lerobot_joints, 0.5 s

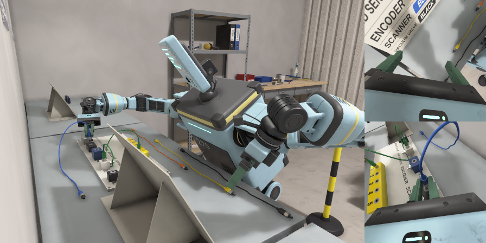R joints 116 75 -80 76 -36 78 -79, 544 -420 952, 21 82 -53, 97 -25 0, 16. L joints 89 116 -35 127 -44 81 -44, 313 393 1035, 20 -43 -88, -90 -43 1, 110. Torso joints 326. Base. Camera 773 845 1354, -50 -82 -27, -86 52 1
{"right_j1.pos": 115.7, "right_j2.pos": 75.0, "right_j3.pos": -80.3, "right_j4.pos": 76.1, "right_j5.pos": -36.2, "right_j6.pos": 78.4, "right_j7.pos": -79.2, "right_grip.pos": 14, "left_j1.pos": 89.5, "left_j2.pos": 116.0, "left_j3.pos": -35.2, "left_j4.pos": 126.8, "left_j5.pos": -44.2, "left_j6.pos": 80.5, "left_j7.pos": -44.2, "left_grip.pos": 100, "t1.pos": 326.4, "forward.pos": 0.0, "left.pos": 0.0, "turn_left.pos": 0.0}

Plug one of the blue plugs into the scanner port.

{"right_j1.pos": 113.9, "right_j2.pos": 76.0, "right_j3.pos": -80.4, "right_j4.pos": 77.2, "right_j5.pos": -35.2, "right_j6.pos": 77.2, "right_j7.pos": -80.9, "right_grip.pos": 0, "left_j1.pos": 89.5, "left_j2.pos": 116.0, "left_j3.pos": -35.2, "left_j4.pos": 126.8, "left_j5.pos": -44.2, "left_j6.pos": 80.5, "left_j7.pos": -44.2, "left_grip.pos": 100, "t1.pos": 326.4, "forward.pos": 0.0, "left.pos": -0.1, "turn_left.pos": 0.0}
